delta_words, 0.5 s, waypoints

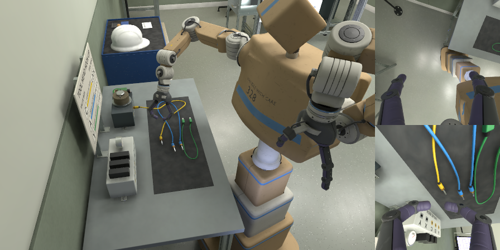R -144 877 1041, -13 89 -43, 96 0 -29, 24, tips 0 -20 130, 0 20 131. L 271 501 436, 0 100 0, -46 0 89, 126, tips 0 75 146, 0 -74 147. Base. Camera 975, -1 66 75, 100 1 0

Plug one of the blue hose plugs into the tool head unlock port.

R right 58 down 27 near 85 tipnear 2 ccw 30t500500500i500500500 L near 1 tipaway 0 B500500500
